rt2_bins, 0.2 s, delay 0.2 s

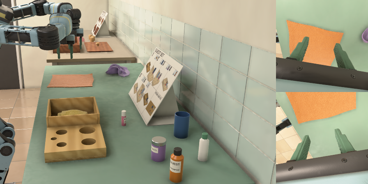R 448 -157 985, 0 0 -100, 96 -26 0, 59. L 549 95 985, 0 1 -100, 97 -25 0, 60. Base. Camera 191 -1952 1391, 35 88 -33, 93 -36 2

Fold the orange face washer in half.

0 136 127 121 128 128 128 126 132 126 121 128 128 128 125 128 128 128
